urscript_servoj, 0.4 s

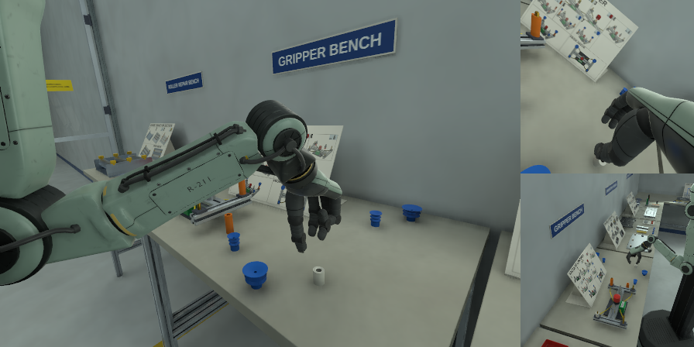R joints 59 -14 126 22 -81 -33, 344 -257 929, 1 0 -100, 92 -39 1, 41, tips 20 26 149, 30 86 150, 8 86 150, -13 49 79. Torso joints 756. Base. Camera -126 -319 1193, 92 31 -26, 30 -95 -7
servoj([1.0212, -0.2477, 2.1955, 0.3776, -1.4055, -0.5810])
rq_move(165)
set_thumb([0.020, 0.026, 0.149])
set_index([0.030, 0.086, 0.150])
set_middle([0.008, 0.086, 0.150])
set_ring([-0.013, 0.049, 0.079])
set_torso([0.756])
set_base([0.000, 0.000, 0.0000])

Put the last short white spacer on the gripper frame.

servoj([1.1435, -0.2544, 2.1746, 0.4031, -1.4142, -0.6646])
rq_move(164)
set_base([0.000, 0.000, 0.0003])
